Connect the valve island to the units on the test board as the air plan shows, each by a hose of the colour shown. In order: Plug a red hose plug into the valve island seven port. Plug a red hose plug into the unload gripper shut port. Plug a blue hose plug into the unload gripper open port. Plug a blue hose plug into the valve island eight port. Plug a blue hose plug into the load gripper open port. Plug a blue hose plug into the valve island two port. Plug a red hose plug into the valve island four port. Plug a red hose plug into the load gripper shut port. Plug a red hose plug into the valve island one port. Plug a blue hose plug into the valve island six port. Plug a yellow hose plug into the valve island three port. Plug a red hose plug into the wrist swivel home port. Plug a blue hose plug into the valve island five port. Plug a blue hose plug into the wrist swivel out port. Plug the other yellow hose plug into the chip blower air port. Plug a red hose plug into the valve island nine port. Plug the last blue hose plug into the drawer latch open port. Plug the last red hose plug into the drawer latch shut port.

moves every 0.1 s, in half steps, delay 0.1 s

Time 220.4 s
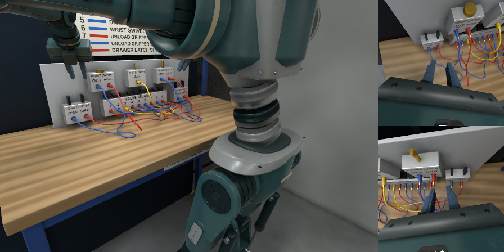C522 R493536523454582534559500581026e591491510 L410531432484582555596500528026e423484326

R585476504497466500500
R564484504499474499500
R538490502500484500500
R520496502500492500500
R510498501499496499500
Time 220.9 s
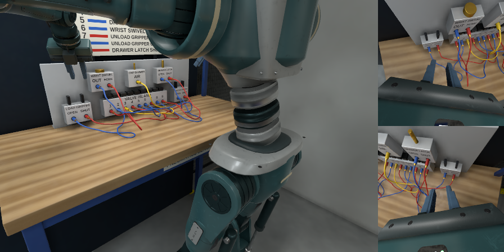C522 R511531524446582522538500592026e615489502 L410531432484582555596500528026e423484326

hold
hold
hold
hold
hold
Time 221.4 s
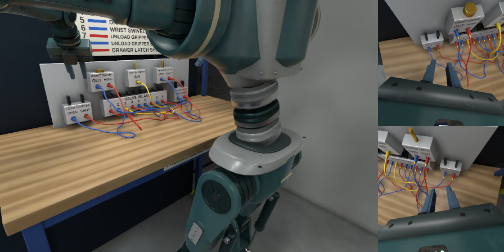C522 R512530524447582521537501593026e616489502 L410531432484582555596500528026e423484326

hold
hold
hold
hold
